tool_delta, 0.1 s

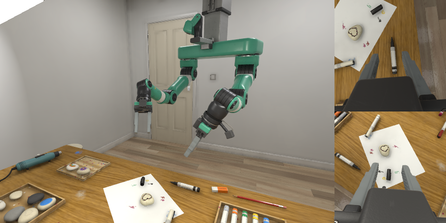R -110 244 731, 2 73 -68, -100 0 -4, 42. L 83 301 643, -46 87 20, 44 3 90, 42. Base. Camera 468, 0 22 98, 100 1 0

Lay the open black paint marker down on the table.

done
